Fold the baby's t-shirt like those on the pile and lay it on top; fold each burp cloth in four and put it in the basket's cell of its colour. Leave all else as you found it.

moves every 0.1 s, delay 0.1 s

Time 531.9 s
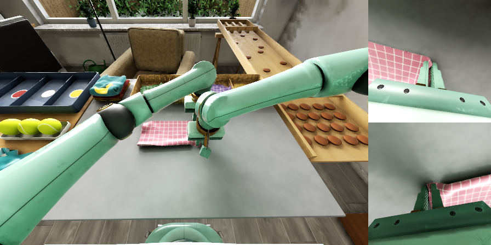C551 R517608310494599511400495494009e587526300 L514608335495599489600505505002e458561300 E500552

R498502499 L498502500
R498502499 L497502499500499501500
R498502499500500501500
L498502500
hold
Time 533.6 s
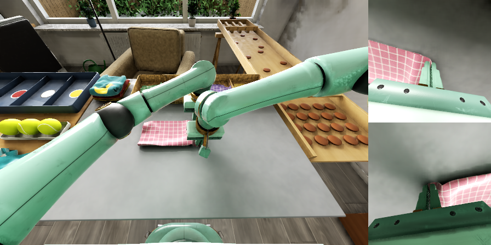C551 R516607309493599511400494494005e586526300 L513607335494599489600506506002e457561300 E500552

R494479500500498496495 L493478500500498496500
R494479501500498496500 L493479500500497496500
R495479502500495497500 L492479500500494497500e486493504
R494479501500492498500 L490479500500492499500
R493479501500491499500 L488478500500491500500
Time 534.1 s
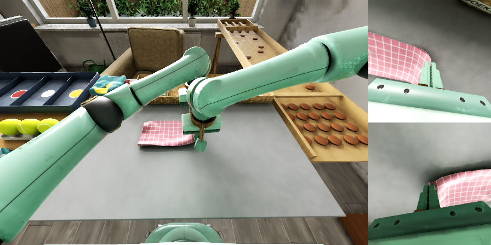C552 R514598310499599511401500489002e581518300 L510597335501599489599500512002e450557302 E500552

R493478502500491500500 L487478501500491500500
R493478503500491500500 L486478502500491499500
R494478504500491499500 L486479502500491499500
R496478505500491499500 L486479502500491499500
R497479504501491499500 L487479502500491500500
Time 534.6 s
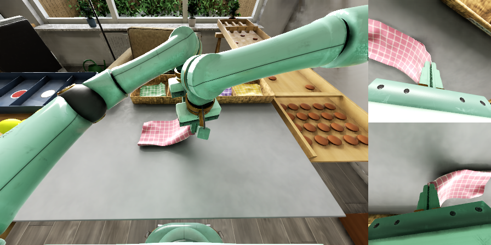C552 R511587312498599510404501473002e580512299 L503586336504599490596499528002e441550304 E500552

R499486502 L492486501499494500500
R500495501500498500500
hold
R500500500 L500500500
hold
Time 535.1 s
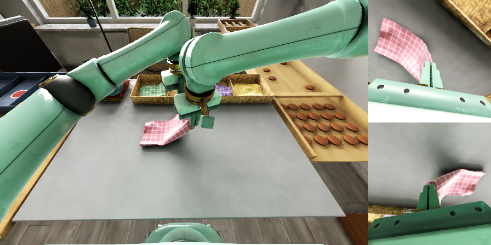C552 R510581313498599511406502465002e580510298 L499580336505599490593499536002e438545305 E500552

R499497500501499499500 L498497500501499500500
R500489505502493498500 L493488502501493498500
R500480510503488498500 L488479505502487496500
R500475513503485497500 L486474506502484496500
R500476514503485497500 L487475505502484496500
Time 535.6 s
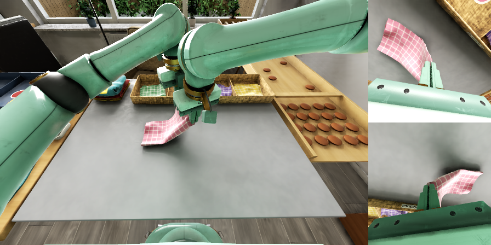C552 R510577315499599513410504457002e580509297 L497576337509599492589496545002e434543305 E500552

R501477514504485497500 L487476505501484496500
R501476513504485497500 L487477506501483495500
R501477513504485497500 L489477506502483496500
R500478514504485497500 L491477506502484496500
R501479514504485497500 L495478506502484496500e492491498
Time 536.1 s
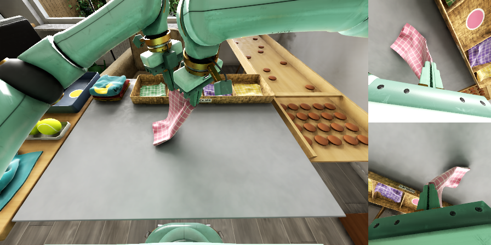C551 R510564323499598519425512435002e580506296 L490564340518598499571488569002e425535304 E500552

R501479514504485497500 L497479506502484496500
R501481515505487497500 L499481505504485497500
R501481515506488498500 L500481505505486497500
R502481515506488498500 L500481506506487497500
R502481515506488499500 L500481506506487498500
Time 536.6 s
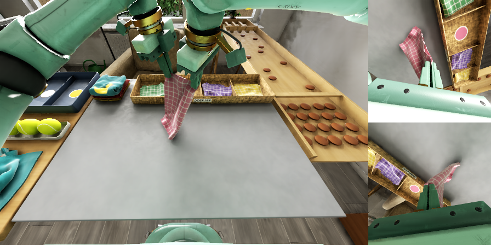C551 R510554331499597526445521419002e580505295 L489553343523597510549479585002e421530303 E500552

R503482515507489499500 L500482506506487498500
R503482515507489499500 L500482506506486498500
R503482515507489498500 L501483505506486497500
R503483516506488498500 L501483505506487497500
R504483516506488498500 L500483505506487498500
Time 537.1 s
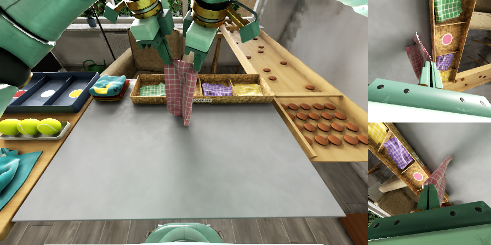C552 R512544339495593536463532413002e582505295 L489544346523594526526468591002e420524302 E500552

R505483516506488498500 L500483505506487498500
R505483516507489499500 L500483504506486498500
R505485516507489499500 L501484504506486497500
R505486516507489499500 L501485504506487497500
R505487514506489498500 L501487504506488498500
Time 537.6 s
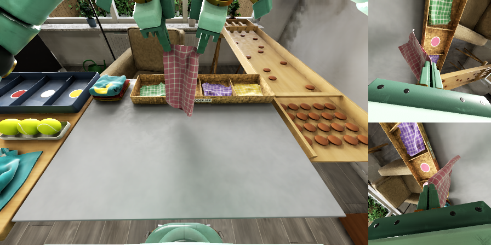C551 R514536348489589544483542411002e584508296 L489536349519589541502458591002e420517300 E500552

R503492508504493499500 L500491502504492499500
hold
R500499500 L500499500
hold
hold
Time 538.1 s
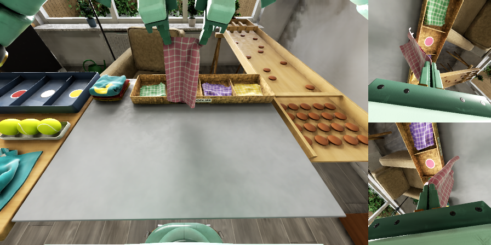C552 R515533352485587548493547412002e585510296 L490533350515586548490453588002e421514300 E500552

hold
hold
hold
hold
hold
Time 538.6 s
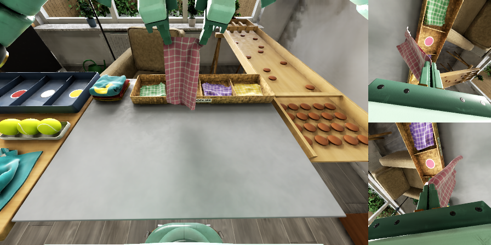C552 R516533352485587548492547412002e585510296 L490533350515586548490453588002e421515300 E500552

hold
hold
hold
hold
hold
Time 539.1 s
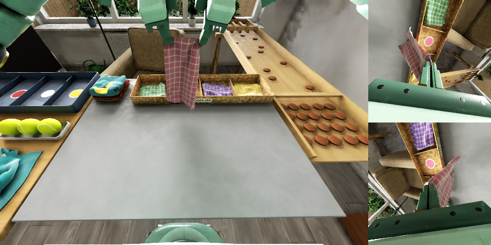C552 R516533352485587548492547412002e585510296 L490533350515586548490453588002e421515300 E500552

hold
hold
hold
hold
hold
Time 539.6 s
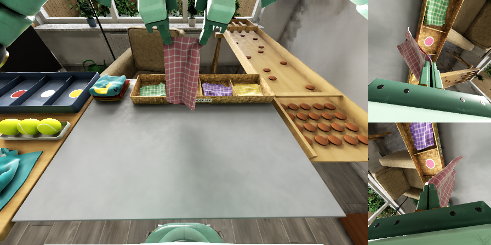C552 R516533352485587548492547412002e585510296 L490533350515586548490453588002e421515300 E500552

hold
hold
hold
hold
R501497508502500500500 L500497508502500500500
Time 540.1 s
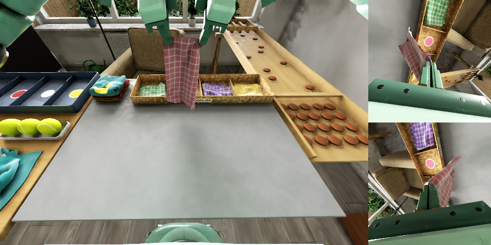C552 R516533352485587548492547412002e585510296 L490533350515586548490453588002e421515300 E500552

R501494517503501500500 L501494517503499500500
R502494522504501500500 L502494522504499500500
R502494521505501500500 L502494521504499500500
R502495520505501501500 L502495519505500500500
R502495519505500501500 L502495519505499499500
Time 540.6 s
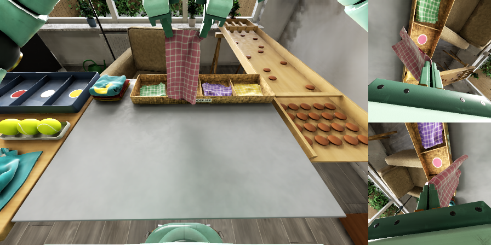C552 R516530361486584553491552415002e582511297 L491530359515584552489449585002e425515301 E500552

R502496518505500500500 L502497518505499499500
R502497517505501500500 L502497518505499500500
R501498518505501500500 L502498518505499500500
R501499519506501500500 L501499518506499500500
R501499519506501500500 L501500519506499500500
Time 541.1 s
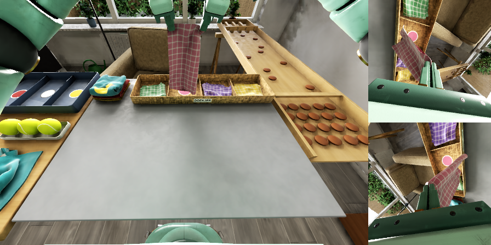C551 R517529371486579559490558419002e579513299 L492529369514579559488442581002e430517302 E500552

R501499518506501500500 L502500519506499500500
R502500517506501500500 L502500517506499500500
R502501515506501500500 L501500515506499500500
R501501511506501501500 L500501511506499500500
R500501507506501500500 L500501507506499500500
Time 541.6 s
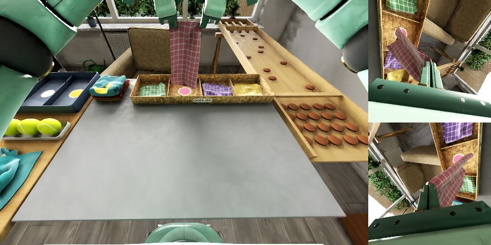C552 R518530381487573567489566426002e577516300 L492530379513573567487434574002e433520303 E500552

R500504503 L500503503
R500506500 L499506500
R500510498 L500510498
R500512498 L500512498
R500513497 L500513497
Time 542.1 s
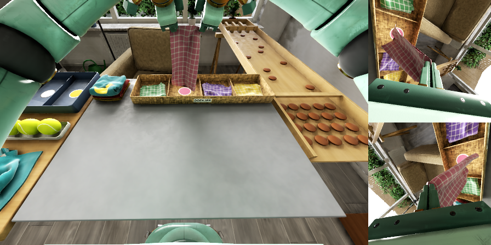C552 R518533382488570570488569429002e578519301 L492534380513570570486431571002e432523304 E500552

R500513496 L500513496
R500513494 L500513494
R500513492499500500500 L500512492499500500500
R501512492 L500512492
R500511492499499500500 L500511493499501500500
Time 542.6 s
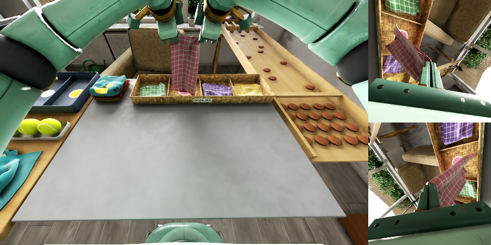C552 R518541379488571570488569428002e581523301 L492541377513571570486432572002e429527304 E500552

R500507495499499500500 L500507495
L500502497499500500500
hold
R500499499
hold
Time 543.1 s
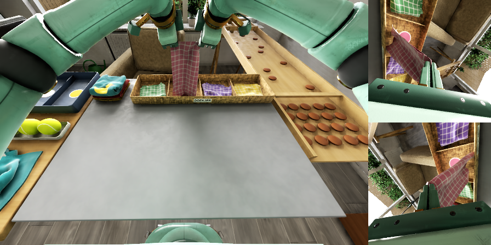C552 R518543378487572569489568427002e583524301 L492543376513572569486433573002e428528304 E500552

hold
hold
hold
hold
hold
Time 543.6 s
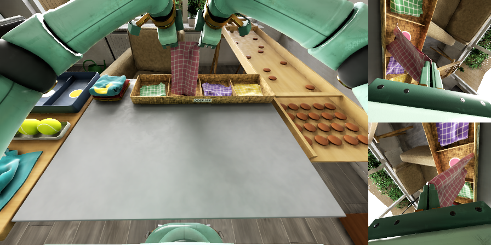C552 R518543378487572569489568427002e583524301 L492543376513572569486433573002e428528304 E500552

hold
hold
hold
hold
hold
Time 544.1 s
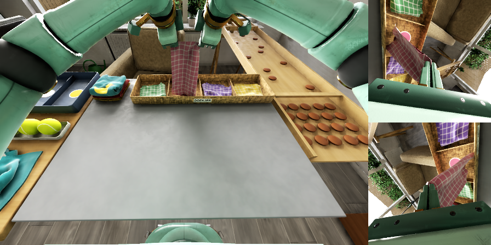C552 R518543378487572569489568427002e583524301 L492543376513572569486433573002e428528304 E500552

hold
hold
R500505502501501500500 L500506502501500500500
R500511504502501500500 L500512505503500500500
R500516508503500500500 L500516508503500500500
R500516510504500500500 L500516510503499500500
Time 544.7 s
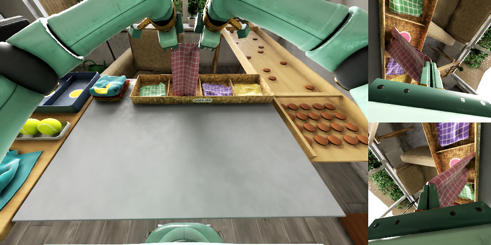C551 R518546379488571570488568428002e583526301 L492546377513570570486432572002e427530304 E500552

R500517512504501500500 L500516512504499500500
R500516514505501500500 L500517513505499500500
R500517516506501500500 L500517515505499500500
R500517517506501500500 L500517517505499500500
R500517518506501500500 L499516519506499500500
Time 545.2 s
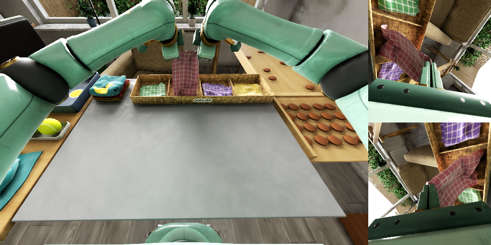C552 R518555386488565575487574434002e582532302 L493555384512566575485427567002e429537305 E500552

R500517519505501500500 L499516520506499500500
R500516520505501500500 L499516519506499500500
R500516520506501501500 L499516518505499500500
R500515518 L499515517505500500500
R500515516504500500500 L500515516504500500500
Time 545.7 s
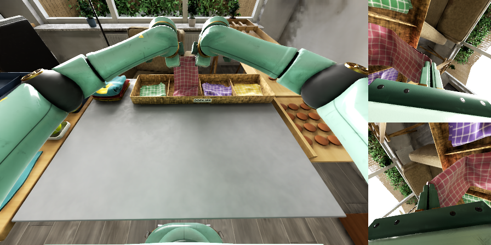C552 R518564396490558580486579441002e577539303 L492564394510559580484421559002e433543305 E500552

R500514515 L500514515
R500515515503501500500 L500514515502499500500
R499514515503501500500 L500514516503499500500
R500514515503501500500 L499513516503499500500
R500512515503500500500 L499512515503500499500
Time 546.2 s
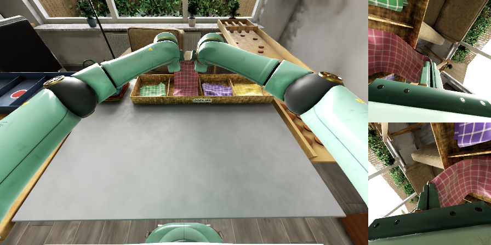C552 R518572405490554583485582445002e570544304 L493573403510555583484418555002e439546305 E500552

R499511513503500500500 L500511513503500500500
R499507508 L500507508
hold
hold
hold
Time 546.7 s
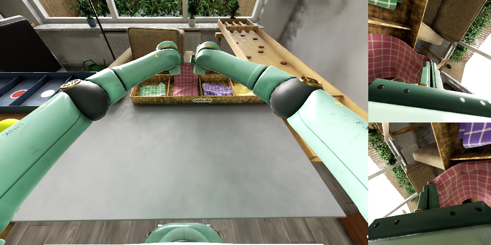C552 R518577410490552585485584447002e564547304 L492577409509552585484417553002e445548304 E500552

hold
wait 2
R500499495498500500500 L500500495498500500500
R500500490497500500500 L500501491497500500500
R501501488496499500500 L499502488496501499500
R501503487495499500500 L499503487495501499500
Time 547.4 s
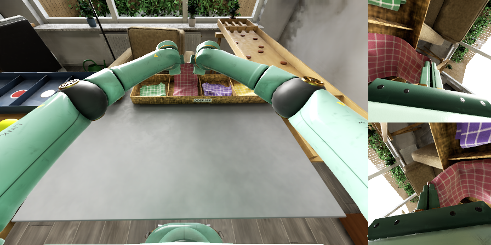C552 R518577409490554584485583446002e566546304 L493578407509554584484418554002e443548305 E500552

R500504487495499500500 L500504487495501500500
R501504487495499500500 L500504487495501500500
R500505487494499500500 L500505487494501500500
R500507486492499500500 L500507486492501500500
R500509485491499500500e505496499 L500509485491502500500
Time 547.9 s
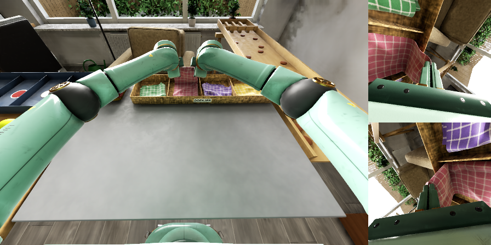C552 R518580402489561578486577438002e571547304 L492580400511561578484423562002e438549304 E500552

R500510485491498500500 L500511484491502500500
R499511484491498500500 L499513484491501500500
R499514483491498499500 L499514484491501500500
R500516483491499499500 L499515483491502500500
R500515484492499500500 L500514483492502500500
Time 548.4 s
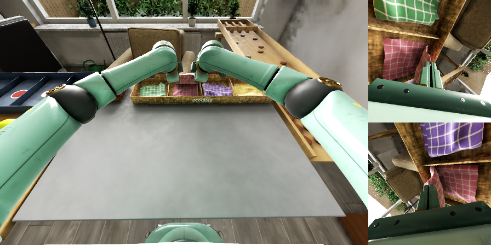C552 R518586394487573567489566426002e573547303 L492587393513573567486434574002e436551304 E500552

R499510489495499500500 L499509489495501500500
hold
R500500499499500500500 L500500499
hold
hold
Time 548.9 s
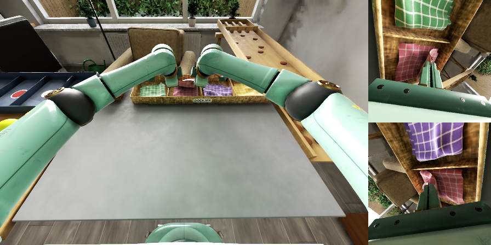C552 R518591390486578561490560421002e574548303 L492591388514578561488440579002e434552304 E500552

hold
hold
R499504494497499500500 L499504495497500500500
R499510489495499500500 L499510490494501500500e497499500
R499513487494499500500 L499513488493501500500
R499513488493499500500 L499512488494501500500
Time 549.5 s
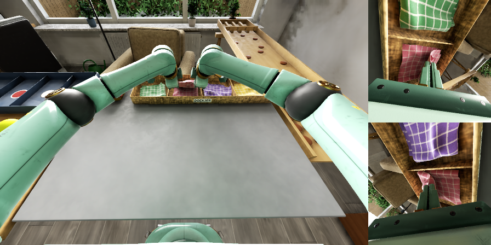C551 R517592388486580558490558419002e575549303 L492593386515580558488443581002e434552304 E500552

R499512488493499500500 L499512487494501500500
R499512487493498500500 L499511487493502500500
R499512487493498500500 L499511487493502500500
R499511488494499500500 L499511488494501500500
R499507492496500500500 L499508492496500500500
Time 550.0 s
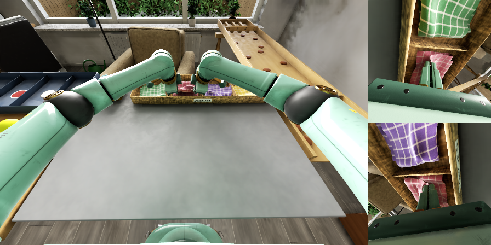C552 R517599382484586548492547412002e575551303 L491599380516586548490453588002e432554303 E500552

hold
hold
hold
R501501498 L500501498
R502503496500500500515 L500502498500500500508
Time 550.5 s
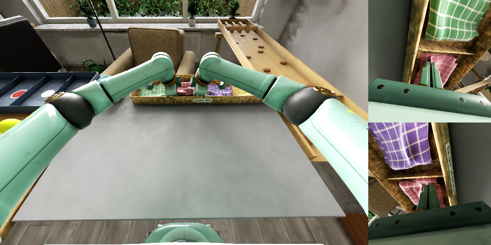C552 R516601380484588545492544411002e575551302 L491601378516588545490456589002e432555303 E500552

R502501498500500500508 L499501500
R502498502500500500507 L499498502500500500508
R500497503 L500497503
R500496503 L500496503
R500493499 L500494499
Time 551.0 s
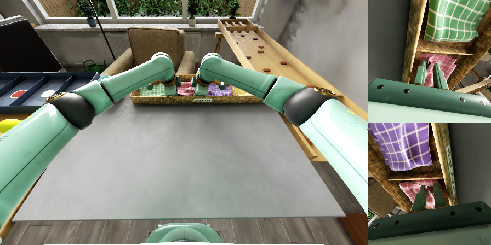C552 R517602381484588545492544411018e575552302 L491601379516588545490456589018e432555303 E500552

R501490494 L500490493
R501485490 L500485490
R500481490 L500481490
R499477490 L500477490
R500473488e509483500 L499473489
